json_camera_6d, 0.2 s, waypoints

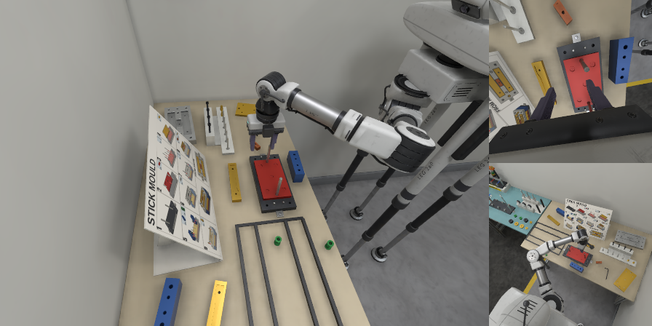R 61 -58 813, -5 67 74, 99 -8 15, 59. Base. Camera 1564, 5 -67 -74
{"arm": {"position": [0.061, -0.058, 0.813], "rotation": [-0.160, -0.738, 0.656, 0.986, -0.084, 0.146], "gripper": 0.059}, "base": [0.000, 0.000, 0.000]}

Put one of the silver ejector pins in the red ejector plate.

{"arm": {"position": [0.009, -0.098, 0.843], "rotation": [-0.160, -0.738, 0.655, 0.986, -0.084, 0.147], "gripper": 0.026}, "base": [0.000, 0.000, 0.000]}
